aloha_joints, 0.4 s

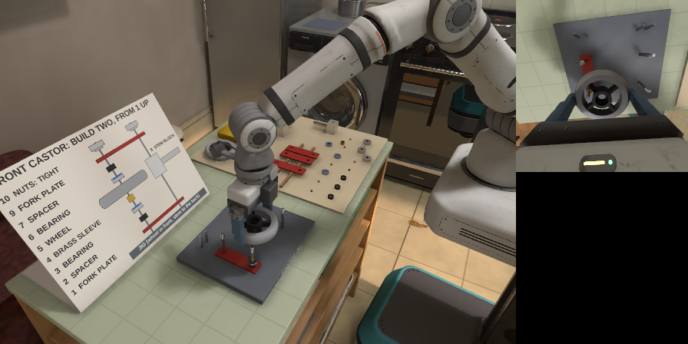R joints -55 46 77 0 58 51, 431 528 913, 0 -1 -100, 8 -100 1, 99. Torso joints 480. Camera 87 975 1453, 48 -65 -59, -81 -59 -1
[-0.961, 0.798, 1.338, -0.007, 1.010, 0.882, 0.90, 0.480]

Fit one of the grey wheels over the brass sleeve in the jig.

[-1.008, 0.849, 1.268, 0.003, 1.025, 0.907, 0.81, 0.480]
